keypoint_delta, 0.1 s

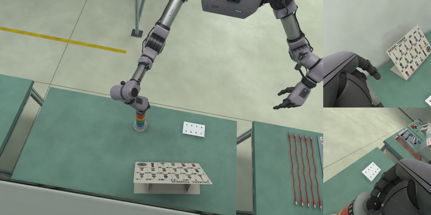R -5 1131 504, -1 100 0, 100 1 3, 18, tips 14 30 124, 22 64 124, 5 62 124, -11 40 64, -27 38 58. L 671 898 462, -23 97 12, 38 -3 92, 48, tips 15 -3 124, 24 -90 126, 5 -43 74, -11 -40 66, -27 -38 59. Base. Camera 1452, 9 91 41, 99 -10 0

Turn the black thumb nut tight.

R501500502520500508484500489t505530488i499486495m500487494r500500497l500500498 L500500500502500504499500496t500500500i500500500m500500500r500500499l500500500 B500500500
